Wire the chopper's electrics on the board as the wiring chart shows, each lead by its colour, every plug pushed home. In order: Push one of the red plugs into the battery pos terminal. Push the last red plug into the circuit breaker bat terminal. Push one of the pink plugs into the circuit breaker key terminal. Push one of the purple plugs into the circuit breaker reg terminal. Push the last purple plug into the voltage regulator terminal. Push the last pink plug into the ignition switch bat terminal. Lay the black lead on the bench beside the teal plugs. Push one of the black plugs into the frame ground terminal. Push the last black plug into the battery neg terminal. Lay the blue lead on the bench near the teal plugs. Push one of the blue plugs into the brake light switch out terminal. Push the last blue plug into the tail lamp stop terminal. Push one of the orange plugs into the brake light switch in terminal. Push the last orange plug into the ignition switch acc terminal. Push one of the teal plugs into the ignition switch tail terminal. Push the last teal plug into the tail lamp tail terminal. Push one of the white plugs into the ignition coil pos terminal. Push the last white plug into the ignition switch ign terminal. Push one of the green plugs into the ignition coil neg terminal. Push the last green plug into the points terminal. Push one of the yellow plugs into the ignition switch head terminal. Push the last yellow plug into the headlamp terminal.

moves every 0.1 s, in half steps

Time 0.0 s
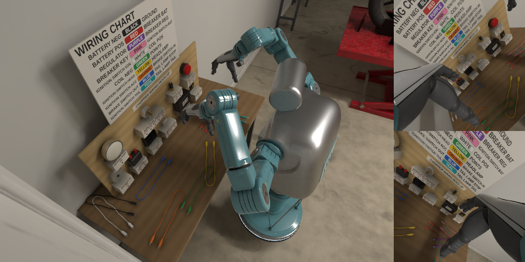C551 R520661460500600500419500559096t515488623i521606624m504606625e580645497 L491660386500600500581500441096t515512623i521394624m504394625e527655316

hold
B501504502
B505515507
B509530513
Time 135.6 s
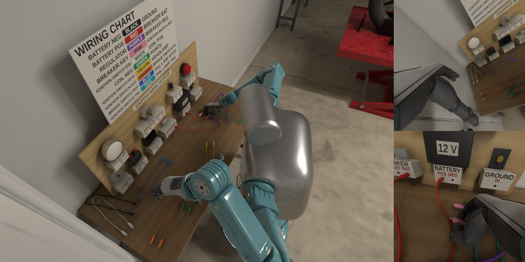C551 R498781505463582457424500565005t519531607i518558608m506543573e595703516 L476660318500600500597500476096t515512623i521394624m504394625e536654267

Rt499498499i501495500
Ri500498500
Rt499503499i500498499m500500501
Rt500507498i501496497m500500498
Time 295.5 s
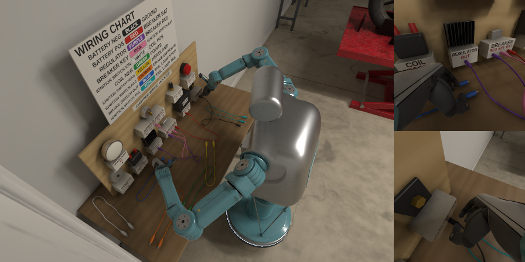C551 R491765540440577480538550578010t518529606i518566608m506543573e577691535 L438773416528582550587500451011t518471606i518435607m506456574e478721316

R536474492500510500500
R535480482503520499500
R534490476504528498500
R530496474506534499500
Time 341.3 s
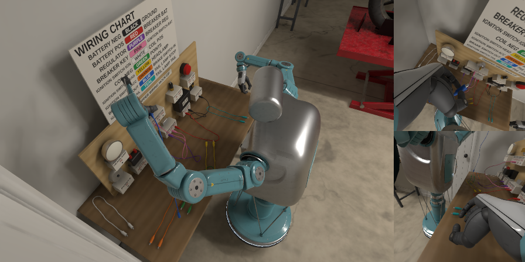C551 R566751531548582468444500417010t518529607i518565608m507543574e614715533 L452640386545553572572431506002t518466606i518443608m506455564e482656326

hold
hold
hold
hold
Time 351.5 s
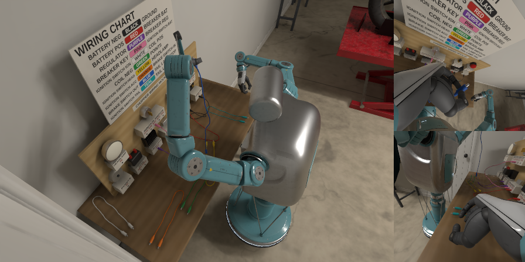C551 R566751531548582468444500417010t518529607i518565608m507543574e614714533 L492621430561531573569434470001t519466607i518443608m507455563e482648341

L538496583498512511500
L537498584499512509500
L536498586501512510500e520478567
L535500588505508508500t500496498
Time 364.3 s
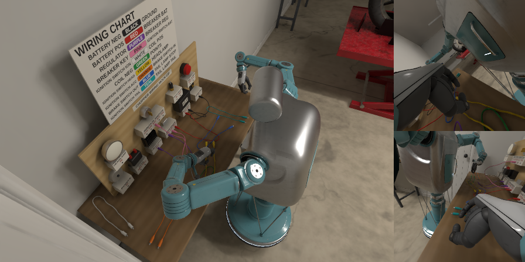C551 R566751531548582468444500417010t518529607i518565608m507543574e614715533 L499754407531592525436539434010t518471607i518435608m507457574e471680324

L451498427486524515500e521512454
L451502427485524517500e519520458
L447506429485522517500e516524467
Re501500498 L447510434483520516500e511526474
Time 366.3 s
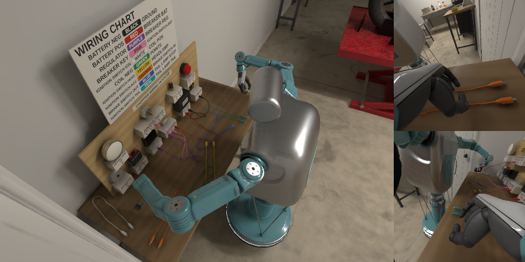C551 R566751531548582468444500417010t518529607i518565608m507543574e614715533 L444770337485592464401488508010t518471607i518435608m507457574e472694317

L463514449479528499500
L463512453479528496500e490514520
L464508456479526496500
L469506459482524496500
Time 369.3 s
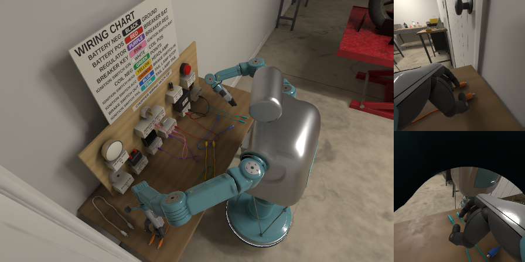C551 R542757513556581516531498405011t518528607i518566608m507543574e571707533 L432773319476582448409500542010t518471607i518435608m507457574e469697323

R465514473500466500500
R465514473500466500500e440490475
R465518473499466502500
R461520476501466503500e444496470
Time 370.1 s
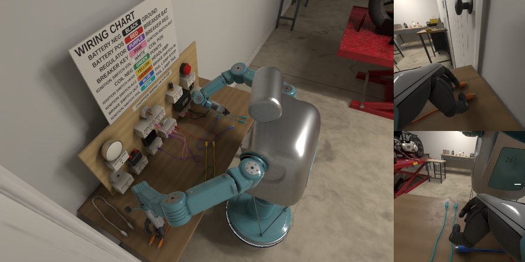C551 R524766503539582542575498434011t518528607i518566608m507543574e546704518 L432773319476582448409500542010t518471607i518435608m507457574e469697323

R456530480501470503500e446490447
R459528482501472503500e453494450
R469520485501478503500
R479514489502484501500e476496471
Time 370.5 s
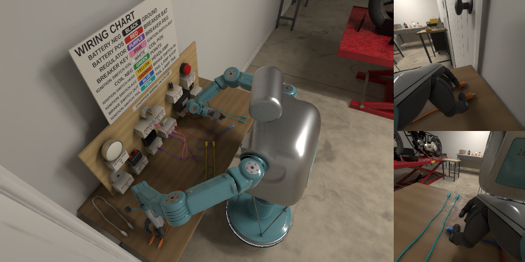C551 R516772499529582549586500450011t518528607i518566608m507543574e536703508 L432773319476582448409500542010t518471607i518435608m507457574e469697324

R490510494500492500500
hold
hold
hold
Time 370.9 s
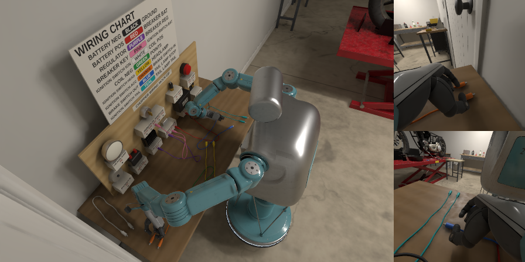C551 R514773499527582550588499453011t518528607i518566608m507543574e534703506 L432773319476582448409500542010t518471607i518435608m507457574e469697323

R502502504500498500500
R504506509
R506510513502498501500
R509514515503496499500
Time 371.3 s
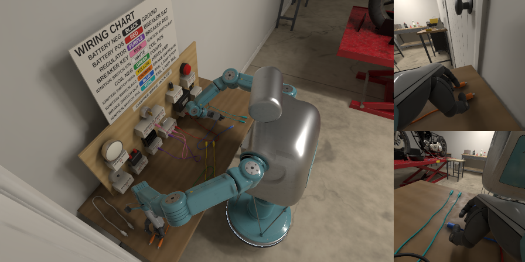C551 R515774500527582551589500454011t518528607i518566608m507543574e535703507 L432773319476582448409500542010t518471607i518435608m507457574e469697323

R510520514501494498500
R509526512501494498500
R505526508
R501524503
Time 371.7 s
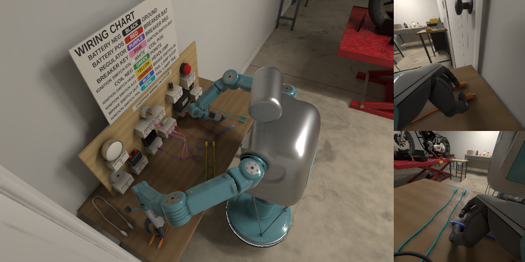C551 R517779503526581553590499457011t518528607i518566608m507543574e535706507 L432773319476582448409500542010t518471607i518435608m507457574e469697323

R499518502
R499514502
hold
hold
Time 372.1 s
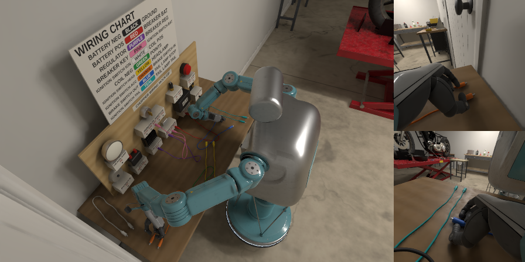C551 R517781503526581553590499457011t518528606i518566608m507543574e535708506 L432773319476582449409500542010t518471607i518435608m507457574e469697323

Rt499500500
Ri499499500m499500501
Rt499503500i499497500
Rt499505500i500495500m500500501
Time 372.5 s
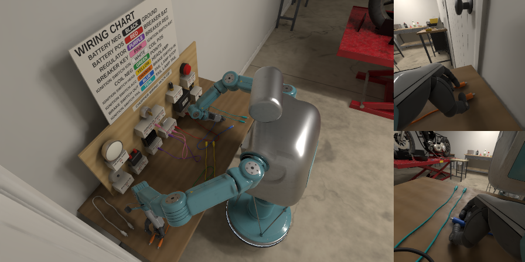C551 R517781503526581553590499457009t518530606i518565608m506543574e535708506 L432773319476582448409500542010t518471607i518435608m507457574e469697323

hold
Ri501495500
Rt499497500i500495500
Ri500495500
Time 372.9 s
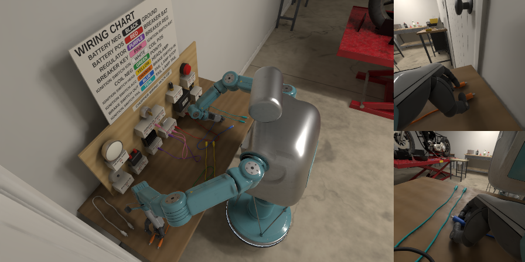C551 R516782503526581553590499457004t518532606i518559607m506543574e535708506 L432773319476582448409500542010t518471607i518435608m507457574e469697323

Ri500496500
Ri500496501
Ri500496501
Rt500500501i500500499
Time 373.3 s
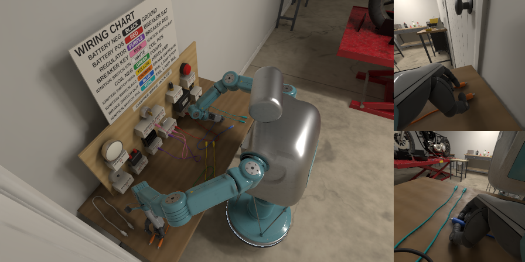C551 R517781503526581553590499457005t518529606i519555608m506543574e535708506 L432773319476582449409500542010t518471607i518435608m507457574e469697323

Rt500504499i500498498m500500498
Rt500506498i501496497m500500497
Rt500506498m500500497
R502502501t500506498i501493497m500500497
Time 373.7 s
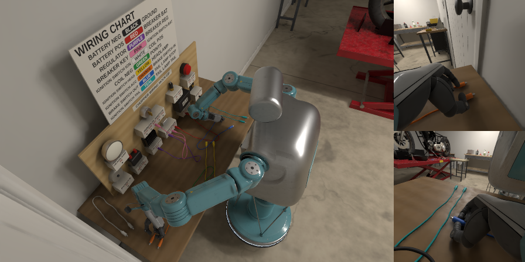C551 R516782503525581553590500457001t519533605i519556607m506543571e535708506 L432773319476582448409500542010t518471607i518435608m507457574e469697323

R500488500m500500497
R499472502502498501500m500500497
R497454501501490506500t499503498i501493497m500500497
R498444496502482508500t500500499i501495498m500500497
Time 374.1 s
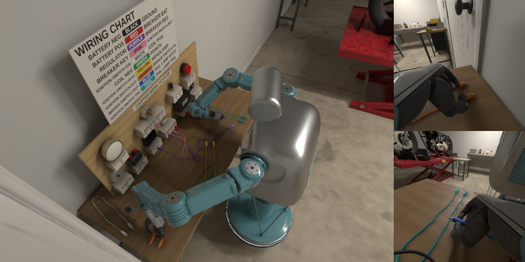C551 R516775503521581554592502462001t518534606i518556608m507544568e536703508 L432773319476582448409500542010t518471607i518435608m507457574e469697323

R495438492503476511500i501496498m500500497
R490438489502472513500m500501498
R484442488502470513500
R481446486502470513500
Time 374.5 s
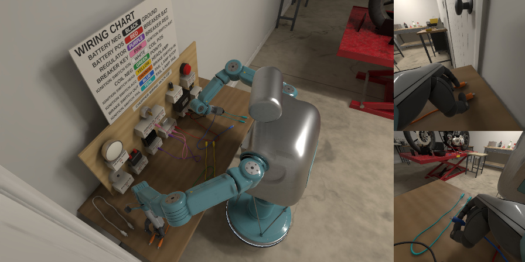C551 R513762501501581558598512482002t518533606i519556608m507544565e538692510 L432773319476582448409500542010t518471607i518435608m507457574e469697323

R481452486500470514500
R482456487497472517500
R481460488494474517500
R481462488488474519500
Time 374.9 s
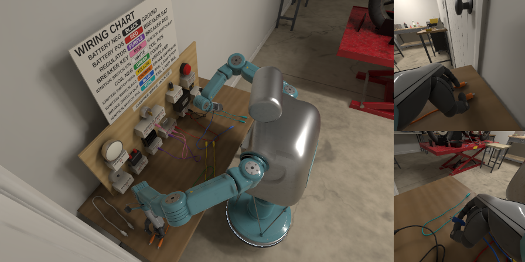C551 R508753498479582554597524501002t518533606i519556608m507544565e540683511 L432773319476582448409500542010t518471607i518435608m507457574e469697323

R481460488487476518500
R483460489487476518500e530462516
R481460488486474519500
R480462487486474519500
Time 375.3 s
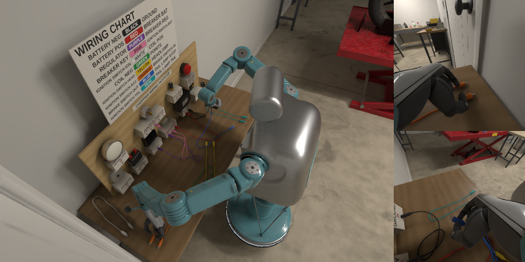C551 R503744495459582539591538516002t518533606i519556608m507544565e546676514 L432773319476582448409500542010t518471607i518435608m507457574e469697324

R480464487486476519500
R477466488487476518500
R477466488487474518500
R476468490486474519500
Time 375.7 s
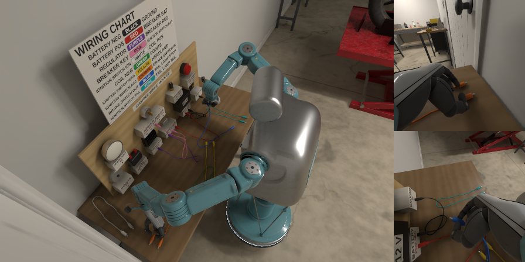C551 R498737491442579522581552528002t518533606i519556608m507544565e552673518 L432773319476582448409500542010t518471607i518435608m507457574e469697324

R476470490486476519500
R475472491486476519500
R475472491487474520500
R474474493487474520500
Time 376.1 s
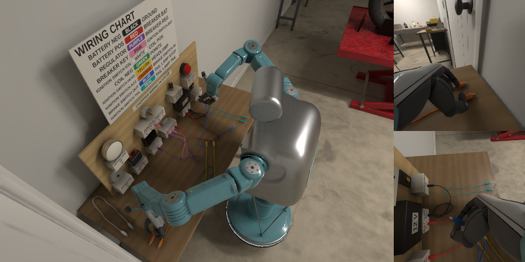C551 R492730489429570502566566535002t518533606i519556608m507544565e559673523 L432773319476582448409500542010t518471607i518435608m507457574e469697324

R471476494486474519500
R467480496486476519500
R467484500486476519500
R467486503486474519500
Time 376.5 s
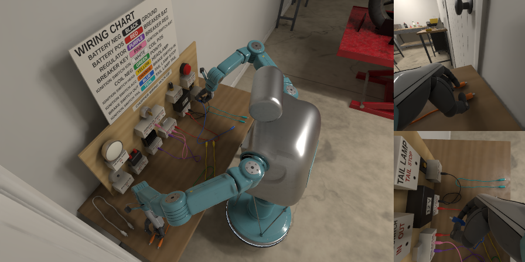C551 R484726487422559482550578538002t518533606i519556608m507544565e564676527 L432773319476582448409500542010t518471607i518435608m507457574e469697324

R466490505486474519500
R466492505486474519500
R467496508486476519500t499501500
R466496509488476519500t499500500
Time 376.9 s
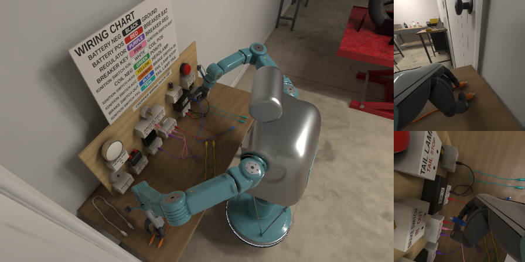C551 R478724488420547464534586538002t518533606i519556608m507544565e569682530 L432773319476582448409500542010t518471607i518435608m507457574e469697324

R462498516490482515500
R460500520493488512500t500501499
R461502521
R468502518499498502500e483500494
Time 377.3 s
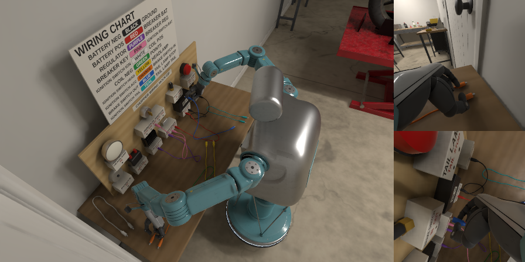C551 R470724491420538453522591536003t517533606i519556608m507544565e568686531 L432773319476582448409500542010t518471607i518435608m507457574e469697324

R481500512
hold
hold
hold
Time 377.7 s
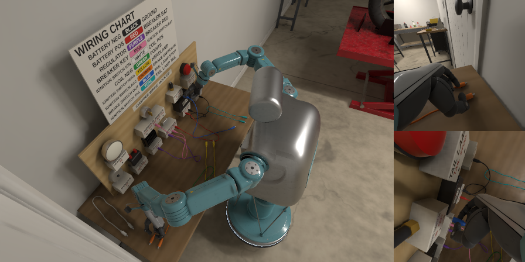C551 R467724492420538453522591536002t517533606i519556608m507544565e567686530 L432773319476582448409500542010t518471607i518435608m507457574e469697323

hold
R500502500
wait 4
R497498501
R494498501500498500500t501502499i501495498
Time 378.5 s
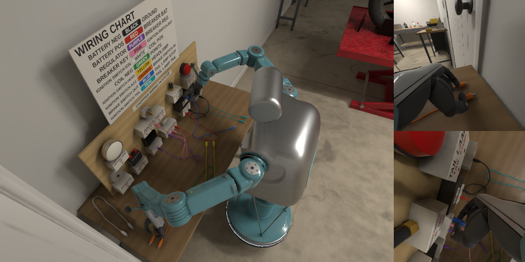C551 R467724492420538453522591536002t517533606i519556608m507544565e566686530 L432773319476582448409500542010t518471607i518435608m507457574e469697323

R492498502m500500499
R492500502m500500498
R492498502
R492498502
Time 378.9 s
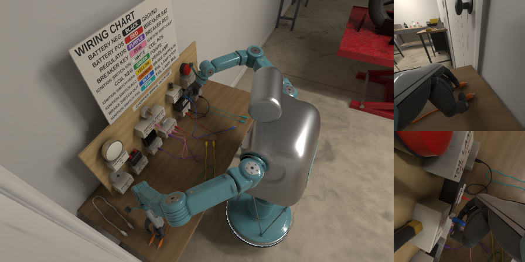C551 R465723493421538453522591536002t518533606i519556608m507545563e565686530 L432773319476582448409500542010t518471607i518435608m507457574e469697323

R492500502
R491500504
R491500504
R491498504
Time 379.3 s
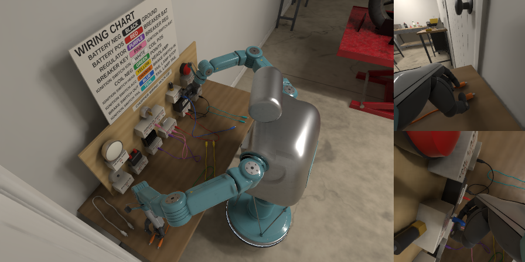C551 R464723493421538453522591536002t518533606i519556608m507544563e564686529 L432773319476582448409500542010t518471607i518435608m507457574e469697323

Rt500502498i500494497
Rt501504498i501493496
hold
Rt501505497i502492495
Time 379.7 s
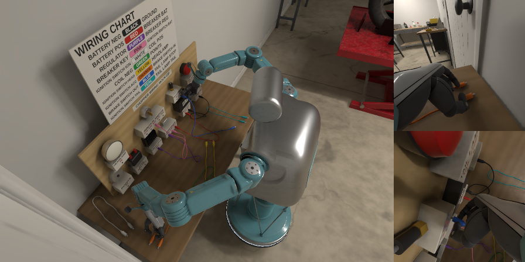C551 R463723493421538453522591536002t518534606i519556608m507544563e563686529 L432773319476582448409500542010t518471607i518435608m507457574e469697323

Rt501506497i502491495
R496500502t501510494i502487492
R492500505t502516491i503481487
R491500506t502517490i503480486
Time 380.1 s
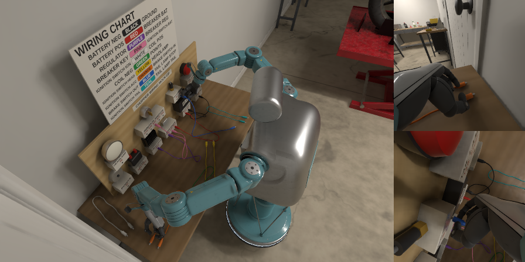C551 R463723494421538453522591536001t518534605i519556608m507544563e563686529 L432773319476582448409500542010t518471607i518435608m507457574e469697323

R491500506t502519489i504479485
R489500507t503519489i505480486
R489500507m500501500
R486498508
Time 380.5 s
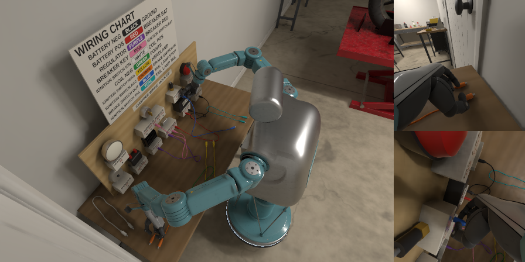C551 R462724494421538453522591536000t517535605i519555608m507545563e563686529 L432773319476582448409500542010t518471607i518435608m507457574e469697323

R486498508
R487498506
hold
hold
R492500505t504517491i504481488
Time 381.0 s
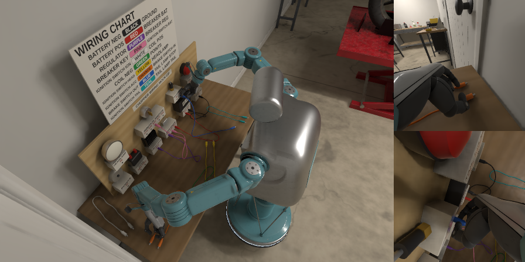C551 R461724494421538453522591536000t517535605i519556608m507545563e562686528 L432773319476582448409500542010t518471607i518435608m507457574e469697323

R496500502t504514493i504483490
R500500500t503512494i503485491
R503500499t503510495i503487493
Rt502510495
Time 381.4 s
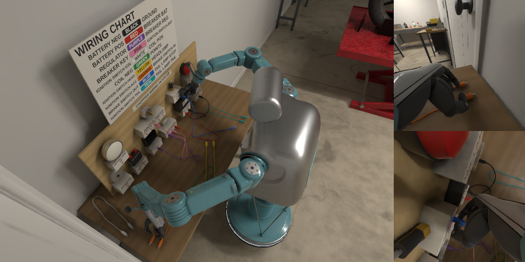C551 R462724494420538453522591536001t518534606i519555608m507545563e563686529 L432773319476582448409500542010t518471607i518435608m507457574e469697323

Rt502508496i502489494m500500499
Rt501504498i501493496
Rt501502499i501494497
Rt501503498i500492496
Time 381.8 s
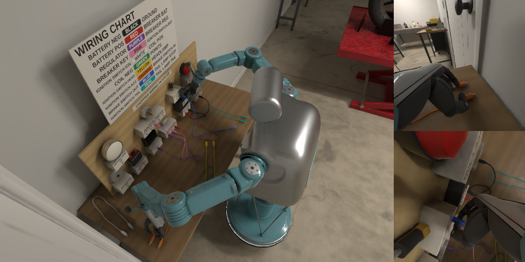C551 R462724494421538453522591536002t519534606i519556608m507545562e563686529 L432773319476582448409500542010t518471607i518435608m507457574e469697323

Rt501503499i501493497
Rm500500501
R501500498
R504500498
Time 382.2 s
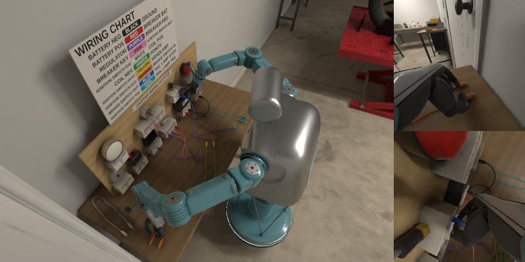C551 R462723494421538453522591536002t519533607i519556609m507545563e563686529 L432773319476582448409500542010t518471607i518435608m507457574e469697323

R504502498
R505502496t500504498
Rt500505497i501493495
R504502498t500506497i502492495
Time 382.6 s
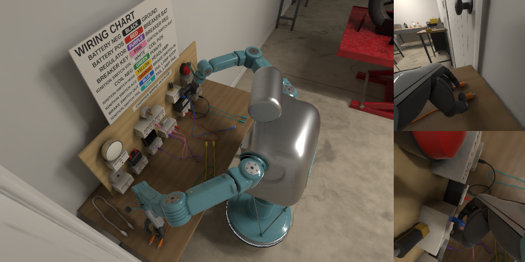C551 R462724494420538453522591536002t519533607i518555609m507545563e563686529 L432773319476582448409500542010t518471607i518435608m507457574e469697323

Ri502491495
Rt500507496i502491494
R500500500t500508496i501490494
hold
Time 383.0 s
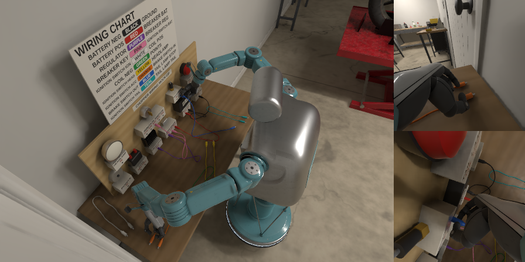C551 R462724494421538453522591536002t519533607i519555608m507545563e563686529 L432773319476582448409500542010t518471607i518435608m507457574e469697323

hold
hold
R500500500
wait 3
Ri502491495
Rt500503498i501496498
Rt500499500i499500500
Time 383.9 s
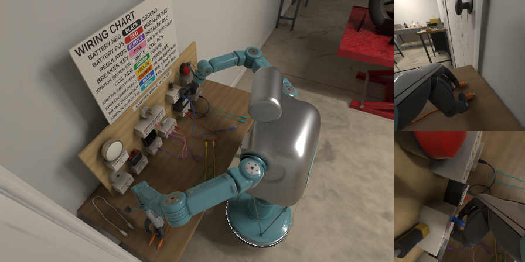C551 R462724494421538453522591536002t519533607i519555609m507545563e563686529 L432773319476582448409500542010t518471607i518435608m507457574e469697323

Ri499501500
Rt500498500i500501500
Rt500497500i500502499
Rt500496500i500503499
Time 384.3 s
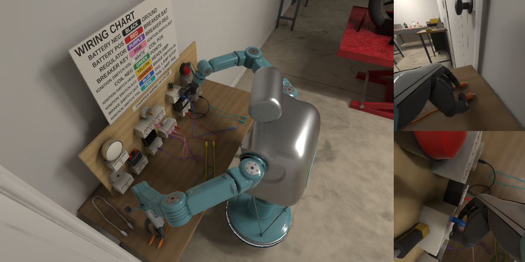C551 R462724494421538453522591536007t519530607i518558608m507545563e563686529 L432773319476582448409500542010t518471607i518435608m507457574e469697323

Rt499493501i499509499m500499505
Rt499497500i499507500m500500506
Rt499501499m500500506
Ri500501500m500500505
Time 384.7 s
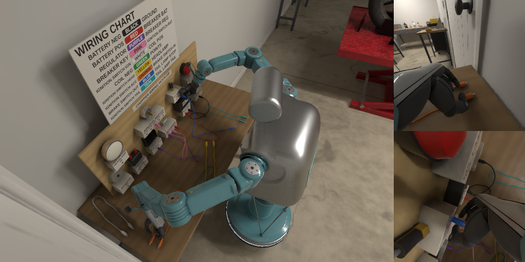C551 R462724494421538453522591536013t518527607i517565608m507545570e563686529 L432773319476582448409500542010t518471607i518435608m507457574e469697323

R511494502m500499505
R526488504
R544484509502502501500
R557488514503506499500
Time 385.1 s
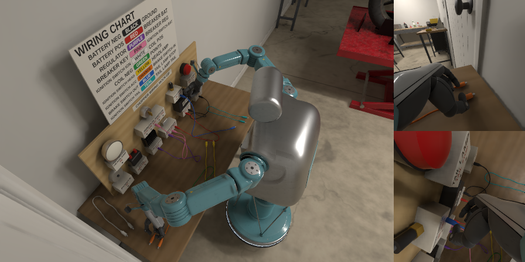C551 R469721496420538454522590537012t518528606i518566608m507544574e568686531 L432773319476582448409500542010t518471607i518435608m507457574e469697323

R566498520507514497500
R573508519512522496500
R574520520515528495500
R572528524515530495500
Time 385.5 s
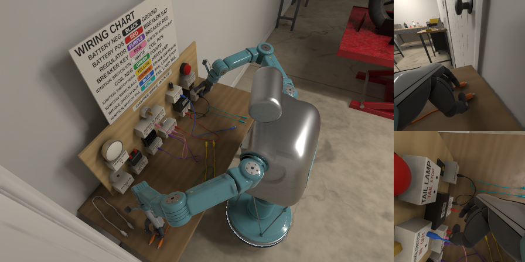C551 R484724501415544472531586540012t518528606i518566608m507544574e579684534 L432773319476582448409500542010t518471607i518435608m507457574e469697323

R568536519516530493500
R560538509516530493500
R548534502512530491500
R538528500509530489500e483490497
